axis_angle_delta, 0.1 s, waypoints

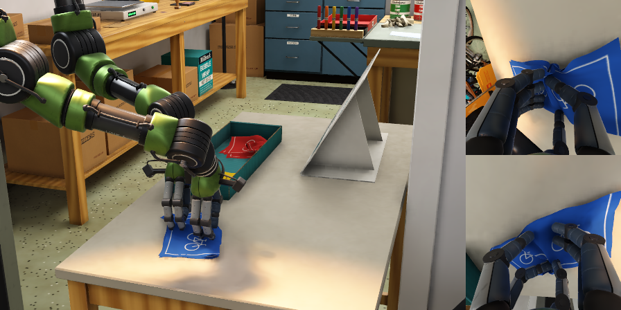R 540 14 19, 0 9 -100, 1 -100 -9, 28, tips 0 -24 146, 12 22 146, -12 22 146. L 472 0 24, 13 -52 -84, -1 85 -53, 0, tips 0 12 144, 12 -5 145, -12 -3 146. Base. Camera 1007 -1136 621, -32 89 -34, 94 33 -1

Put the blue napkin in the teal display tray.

right position: 0.0 0.9 -0.1; rotation: 0.58 0.54 0.61 0.2; gripper: 5.2; thumb: 0.0 -0.9 0.0; index: 0.0 1.5 0.0; middle: 0.0 1.5 0.0
left position: 0.0 0.1 0.0; rotation: 0.62 0.77 0.17 0.5; thumb: 0.0 -0.8 -0.4; index: 0.0 0.6 -0.3; middle: 0.0 0.7 -0.3
base: 0.0 0.0 0.0
